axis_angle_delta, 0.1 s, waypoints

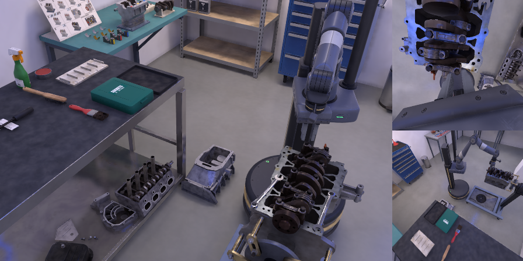R 574 -122 1035, 0 0 -100, 10 -100 0, 22. Base. Camera 1714 -376 1864, -80 -10 -60, -14 99 2

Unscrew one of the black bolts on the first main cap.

position: -0.1 0.0 0.0; rotation: 0.06 0.23 -0.97 0.2
